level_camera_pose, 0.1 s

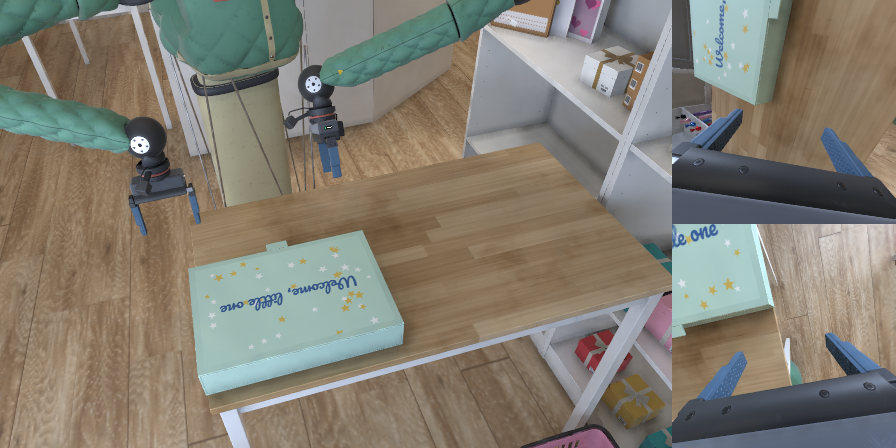R -412 806 879, 6 97 -22, -96 0 -27, 110. L -45 794 1040, 13 87 -48, -24 50 83, 110. Base. Camera 962, -3 68 73, 100 4 0
R397702470506597478404500473110 L489698510513587452476550583110 B500500500

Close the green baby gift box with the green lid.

done
